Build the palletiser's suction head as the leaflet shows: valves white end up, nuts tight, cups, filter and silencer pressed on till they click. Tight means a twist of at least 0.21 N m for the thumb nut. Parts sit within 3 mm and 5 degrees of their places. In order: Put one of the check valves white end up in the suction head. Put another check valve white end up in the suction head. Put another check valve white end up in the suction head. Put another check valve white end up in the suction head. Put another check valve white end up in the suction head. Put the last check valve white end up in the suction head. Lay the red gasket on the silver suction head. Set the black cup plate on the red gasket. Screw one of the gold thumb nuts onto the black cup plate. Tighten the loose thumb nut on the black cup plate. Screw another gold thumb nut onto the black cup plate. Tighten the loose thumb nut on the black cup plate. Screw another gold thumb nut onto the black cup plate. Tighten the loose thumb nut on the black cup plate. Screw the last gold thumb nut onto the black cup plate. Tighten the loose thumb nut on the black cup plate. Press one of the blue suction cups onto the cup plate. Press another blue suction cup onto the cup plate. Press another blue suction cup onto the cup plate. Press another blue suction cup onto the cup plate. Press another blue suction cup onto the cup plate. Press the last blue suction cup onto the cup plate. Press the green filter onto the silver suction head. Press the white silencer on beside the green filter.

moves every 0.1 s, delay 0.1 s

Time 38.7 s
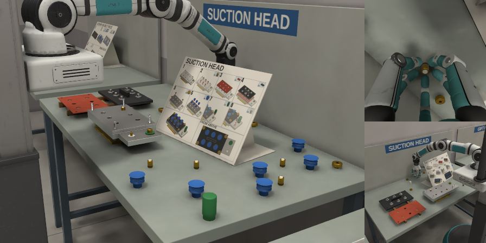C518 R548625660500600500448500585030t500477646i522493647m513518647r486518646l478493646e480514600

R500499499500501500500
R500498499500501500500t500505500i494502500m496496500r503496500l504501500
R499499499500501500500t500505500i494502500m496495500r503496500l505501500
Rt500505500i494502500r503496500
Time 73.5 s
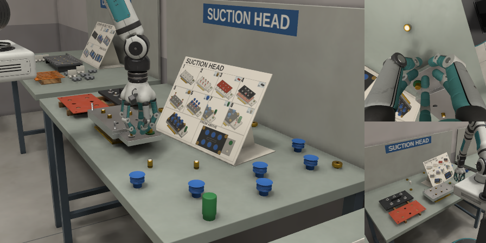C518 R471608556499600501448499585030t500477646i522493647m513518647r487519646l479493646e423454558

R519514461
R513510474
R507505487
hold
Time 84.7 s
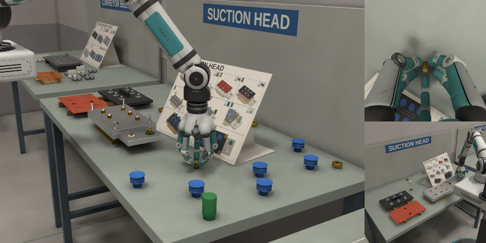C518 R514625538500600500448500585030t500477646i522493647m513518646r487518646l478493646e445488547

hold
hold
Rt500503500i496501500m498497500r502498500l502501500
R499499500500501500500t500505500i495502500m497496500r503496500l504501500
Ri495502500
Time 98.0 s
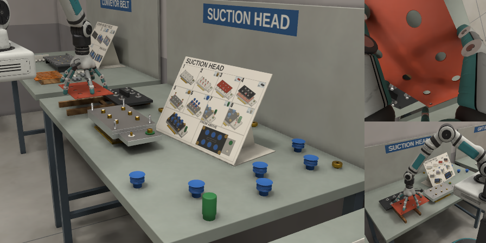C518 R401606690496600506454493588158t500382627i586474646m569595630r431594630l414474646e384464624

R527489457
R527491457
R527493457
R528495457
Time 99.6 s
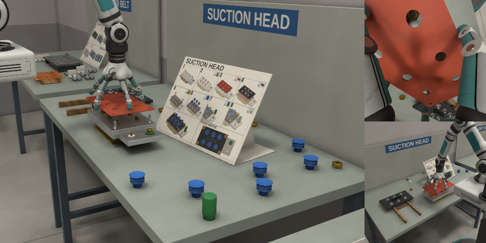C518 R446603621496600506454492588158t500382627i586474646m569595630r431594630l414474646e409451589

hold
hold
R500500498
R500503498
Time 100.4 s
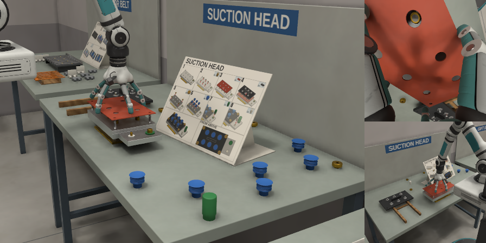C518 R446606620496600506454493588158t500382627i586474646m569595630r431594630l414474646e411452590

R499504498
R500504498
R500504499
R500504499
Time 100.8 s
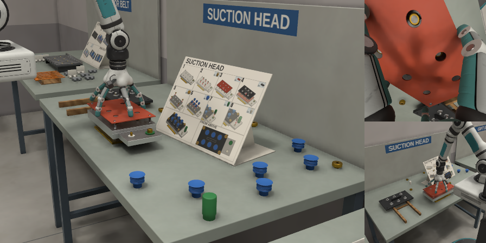C518 R446609620496600507454492588158t500382627i586474646m569595630r431594630l414474646e413454591

R500505499
R499505499
R499504499
R500504499
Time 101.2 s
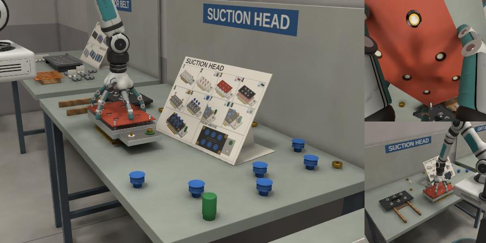C518 R446611620496600507454492588158t500382627i586474646m569595630r431594630l414474646e414456592

R500504499
R500504499
hold
R499500498
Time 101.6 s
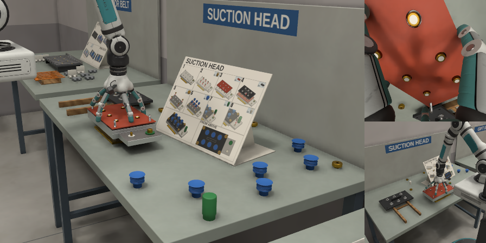C518 R446614620496600507454492588158t500382627i586474646m569595630r431594630l414474646e415457593

hold
hold
Ri511496494l489496494
Ri513496494l487496494
R500499499i514496493l486495493
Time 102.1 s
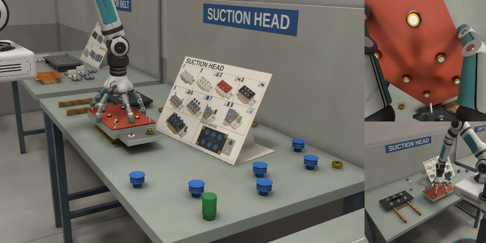C518 R446614620496600507454492588158t500382627i587474646m569595630r431594630l413474645e416457593

Ri513495492l487495492
R500500499i510495493l491496494
Ri509496493l493496494
Ri507497494l494497495
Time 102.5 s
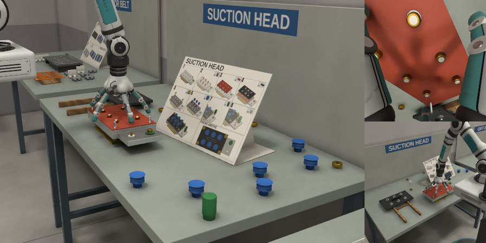C518 R446614620496600507454492588158t500382627i605467635m569595630r431594630l395467635e416458593

Rl495498495
Ri503499497
hold
hold
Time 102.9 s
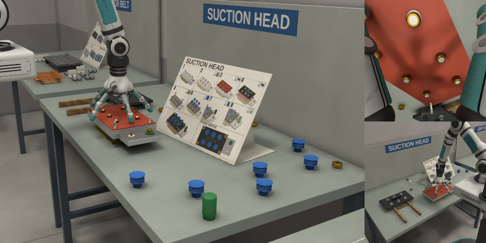C518 R446614620496600507454492588158t500382627i610465631m569595630r431594630l390464631e416458593

R500489499
R500479499
R499472499
R499472499
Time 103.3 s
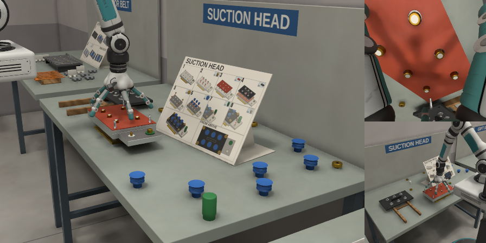C518 R446609620496600507454492588158t500382627i611464630m569595630r431594630l389464630e413454591

R500482499
hold
hold
hold
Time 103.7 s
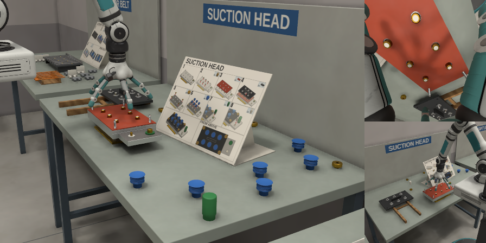C518 R446602620496600507454492588158t500382627i611464630m569595630r431594630l389464630e409450588

hold
Rt500503504m498497503r502497503
Rt500512511i501499500m493490509r507491509l499499500
Rt500522516i500499500m488483514r512483514
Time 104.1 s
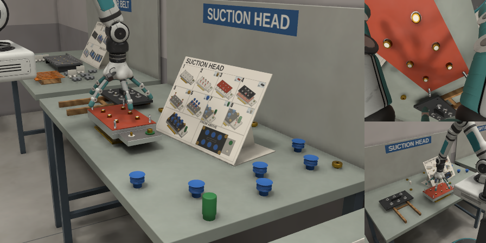C518 R446602620496600507454492588158t500384629i611464630m568593631r432593631l389464630e408450588

Rt500523515i500499500m487482514r513482514l499500500
Rt500516509i501500500m490487509r510486509
hold
Rt500503501
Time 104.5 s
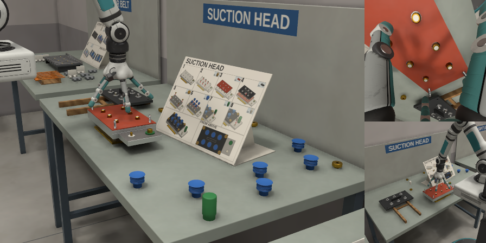C518 R446602620496600507454492588158t500408646i613463629m554575646r446575646l387464629e409450588

hold
R499499499t500502499m499498500r501498500
R499498503500502500500t500505500m497495500r503495500
R499498508500503500500t500508500m495493500r505493500
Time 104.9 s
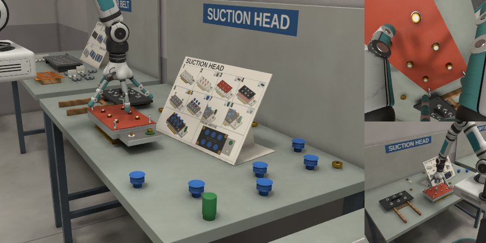C518 R446602620496600507454492588158t500412646i613463629m552572647r448571647l387464629e408450588

R499498514500504500500t500510500m494492500r506492500
R498497518500506500500t500510500m494492500r506492500
R498496523499508501500t500508500m494492500r506492500
R498496527499510501500t500506500m494491500r506492500
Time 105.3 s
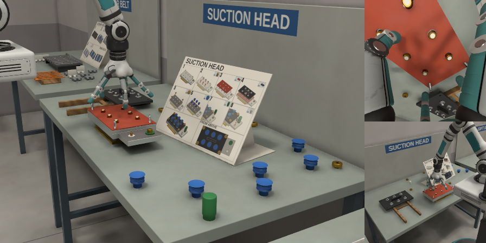C518 R446601627496600506461493592136t500424647i613463629m545562647r455561647l387464629e407450591

R497496530499513500500t500505500m494491500r507491500
R496496532499515500500t500506500m493491500r507491500
R496497533500516501500t500507500m493491500r507491500
R497498533500517501500t500508500m493491500r507491500
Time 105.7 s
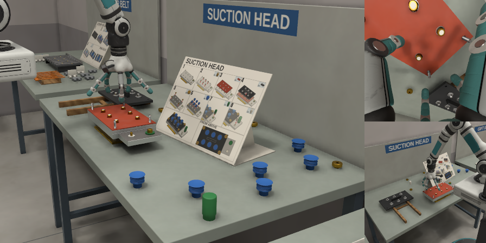C518 R445600642497600505481495598113t500432647i613463629m537551647r463551647l387464629e405453597

R497499532499518500500t500508500m493491500r507491500
R497499532499518500500t500508500m493490500r507490500
R496500532499519500500t500508500m493490500r507490500
R496501532499520500500t500508500m493490500r507490500
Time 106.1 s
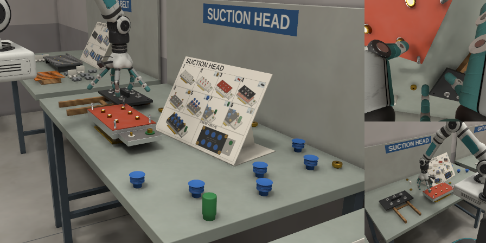C518 R444600657498600504509496600088t500442647i613463629m529540647r471540647l387464629e404457605

R496502532500520500500t500509500m493491500r507490500
R497502532500520500500t500510500m493491500r507491500
R497502532499520500500t500511500m493491500r507491500
R497503532499520500500t500511500m493490500r507491500
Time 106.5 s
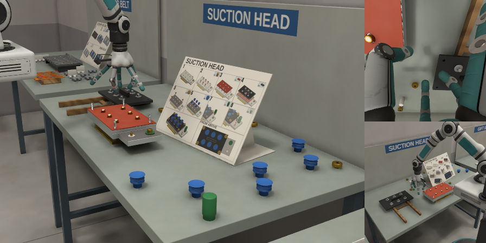C518 R443601672499600502539498592062t500453647i613463629m521529647r480528647l387464629e403462612

R497503532500519500500t500511500m493490500r506491500
R497503532500519500500t500511500m497495500r503495500
R497503532500518500500t500511500m498496500r502496500
R497503532500517500500t500511500
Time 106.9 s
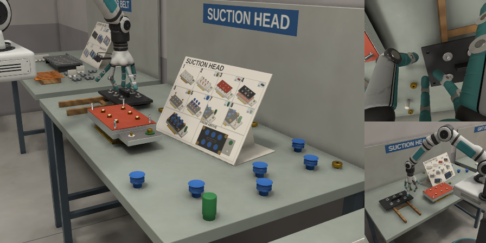C518 R441603686499600501565500576038t500468647i613463629m514520647r486520647l387464629e402470620

R497502532499516499500t500506500
R497502532499515499500t500503499m499499499r501499499
R497503532500514500500t500503499
R497503532501512500500
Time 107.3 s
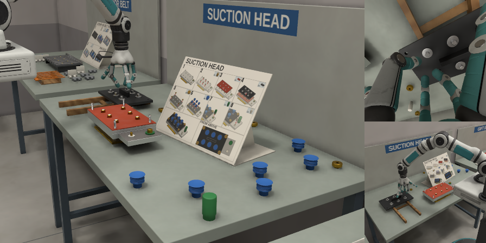C518 R441604701500600499581501558030t500476646i613463629m513518647r487518647l387464629e401481627

R497502530501510499500t500502500
R497502527500507499500
R497501523
R498501518501501500500
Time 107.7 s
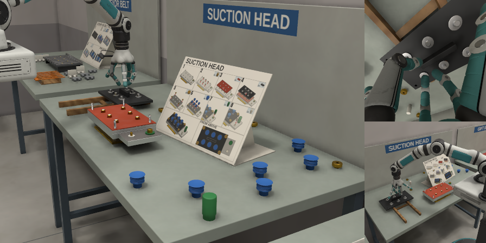C518 R440606715500600499588500547027t500478646i613463629m513517646r487517646l387464629e400493634

R498500513
R499500509
R499499504
hold
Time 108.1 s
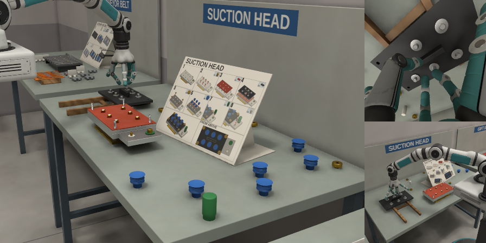C518 R439607721500600499589500546027t500478646i613463629m513517646r487517646l387464629e400501636

hold
hold
hold
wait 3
R500505499
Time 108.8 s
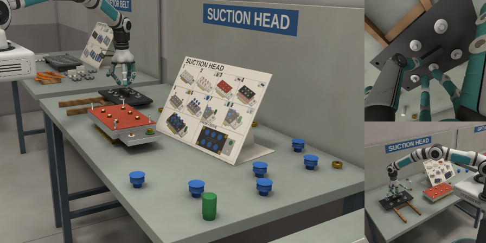C518 R439607721500600500589500547027t500478646i613463629m513517646r487517646l387464629e400501636

R499512499
R499518498
R499520499
R499517499
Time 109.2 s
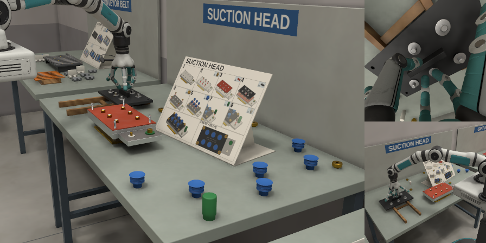C518 R439613721500600500589500547027t500478646i613463629m513517646r487517646l387464629e400505637

R499512498
R500505498
hold
hold
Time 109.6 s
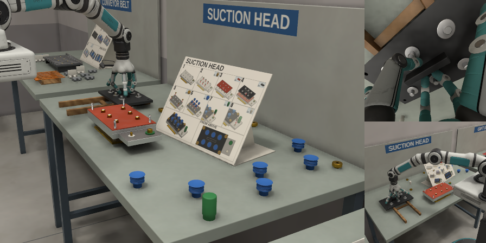C518 R439618721500600500589500547027t500478646i613463629m513517646r487517646l387464629e400510638

hold
Rt500503500m498498500r502498500
Rt500504500m497497500r502497500
Rt500504500m497497500r502497500
Rt500504500m498496500r503496500
Rt500504500m498496500
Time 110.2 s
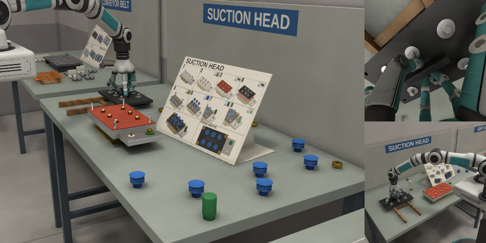C518 R439618721500600500589500547021t500482646i613463629m511515646r489515646l387464629e400510638

Rt500504500m498496500r503496500
Rt500504500m500500499r500500499
R499499498t500504498m497497498r502497498
Rt500513492i496501503m492489493r507490493l503500502
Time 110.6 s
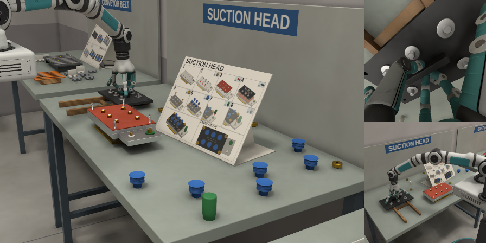C518 R439618721500600500589500547015t500486647i613463629m510513647r491513647l387464629e400510638

Rt500520486i494502505m488482488r512483488l506501505
Rt500522484i494502505m487481485r513481485l506502505
Ri494502505m488481486r512482486l506502505
Ri494502505l506502505
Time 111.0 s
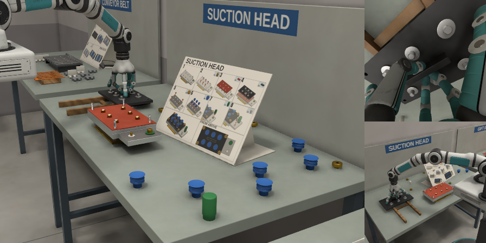C518 R439618721500600500589500547011t500488645i606466635m507512646r493512645l394465635e400510638

Ri494502505r511482487l506502505
Ri494502504l506502504
Ri494502504l505502503
Ri494502504l503501502
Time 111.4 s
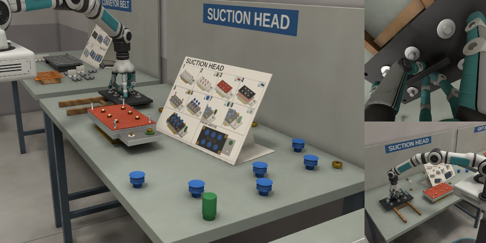C518 R439618721500600500589500547011t500488645i599468640m507512646r493512645l401468640e400510638

R499497498i494502504l505502503
hold
hold
hold
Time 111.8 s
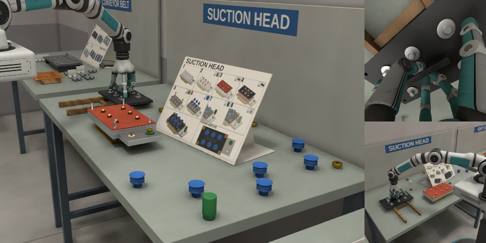C518 R439618721500600500589500547011t500488645i594470644m507512646r493512646l405469643e400510638

R499485499m489481486l502501501
R499471497
R501460490
R502456478i501500499r510482487l502500501
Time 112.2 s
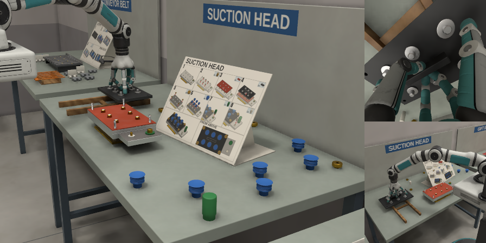C518 R439611720500600500588500547011t500488645i593470644m507512646r493512646l407470644e400505637

R503462464
R503473453i500500499m490481486l502500501
R504483447i498500501
R505486447i497501501
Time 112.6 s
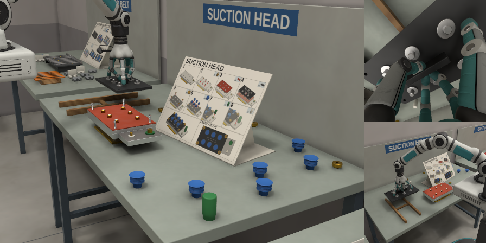C518 R440598701501600500589499547011t500488645i593470643m508511646r493512646l409470645e400477626

R505488446i496501502
R505488446
R505489446
R506491446
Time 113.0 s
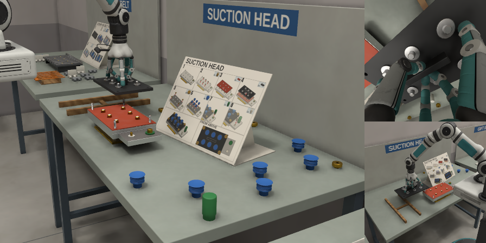C518 R442594680501600501588499547011t500488645i589471645m508511646r493512646l409470645e400465617

R506494446
R505495446
R505496445
R506496445
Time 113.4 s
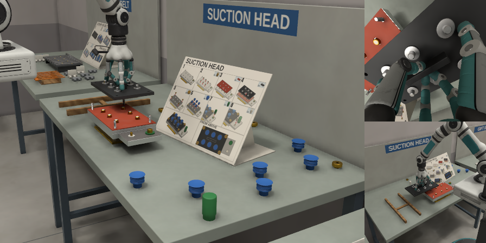C518 R444593656500600500588499547011t500488645i589471645m508511646r493512646l409470645e401455605

R505496445
R505496446
R505498446r509481487
R505500449
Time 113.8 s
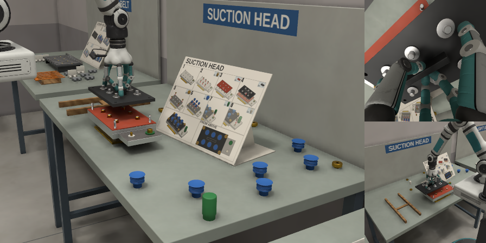C518 R446593632500600501588499547011t500488645i589471645m508511646r493512646l409470645e401448593

R503506461
R502509476
R501506489
R500500496
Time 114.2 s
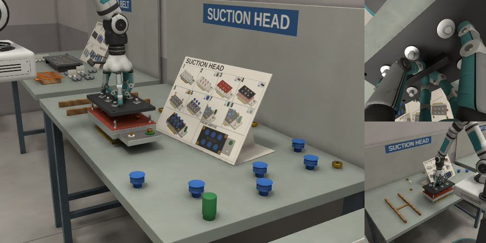C518 R448597618500600500589500547011t500487645i589471645m507511646r492511646l409470645e404447587

hold
Rm491480486
hold
hold
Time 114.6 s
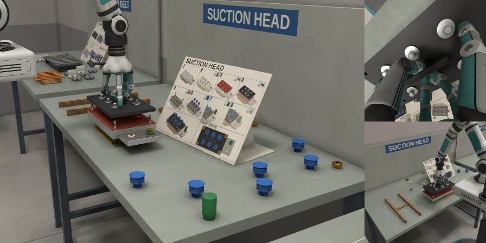C518 R447597617500600500589500547011t500487645i589471645m508511646r492511646l409470645e404447587

R500498500
R501498500
hold
hold
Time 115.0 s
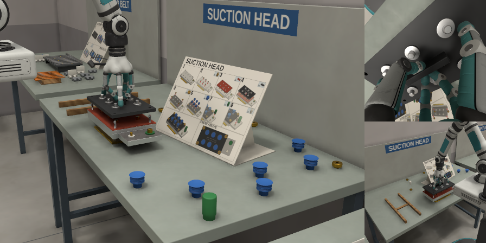C518 R448597618500600500589500547010t500487646i589471645m508511646r492511645l409470645e405447587

hold
R499498498
R499501498
R499503499
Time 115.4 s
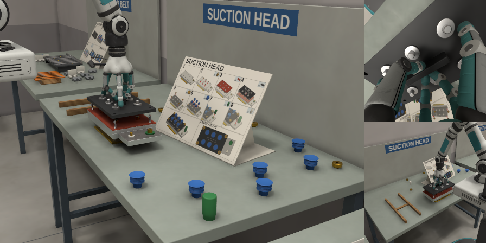C518 R448598618500600500589500547010t500487646i589471645m508511646r492511645l409470645e405447587

R499503499499500501500
R499502499
R500502499
R500502499
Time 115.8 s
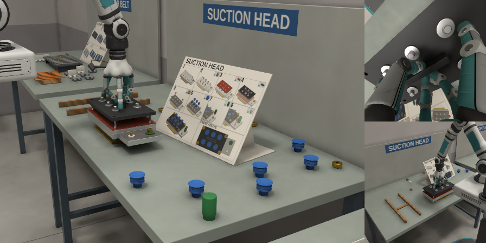C518 R448600618499600499589501547010t500487646i589471645m508511646r492511645l409470645e407449589

R499502498
R499502498t500523484m491481487r508482488
R500502499
R500502499
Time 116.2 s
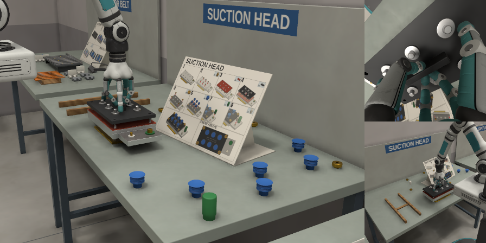C518 R447603618499600499589501547011t500487646i589471645m508511646r492511646l409470645e408450590

R500503499
R499503498
R500502498
R500502499
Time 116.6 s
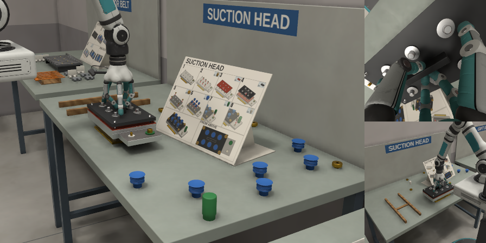C518 R447605618499600499589501547011t500487646i589471645m508511646r492511646l409470645e410452591

R500502499
hold
hold
R499497499m492480487r508481488
hold
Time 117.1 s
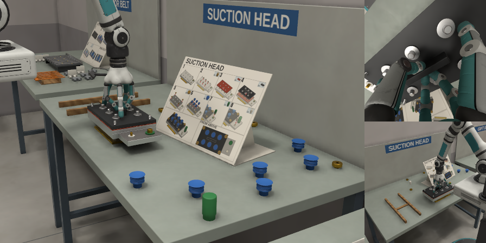C518 R448607618500600499589501546011t500487646i589471645m508511646r492511646l409470645e411453592

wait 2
R500499498t500513492m495489493r504489494
Rt500501499m499499499r500499499
Rt500499500m500501500r500501500
Rm500501500r499501500
Rm501500500
Rt500500499m501500499
Rt500496499m503503499r497503499
